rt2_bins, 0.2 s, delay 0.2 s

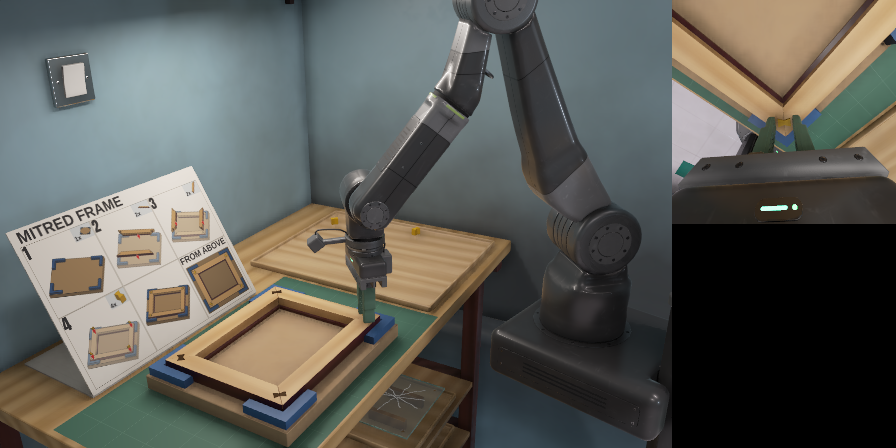R 336 273 884, 0 0 -100, 86 -51 0, 24. Base. Camera -390 1015 1470, 68 -63 -37, -69 -72 -3

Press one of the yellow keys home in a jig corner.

0 128 128 129 128 128 128 200 128 128 128
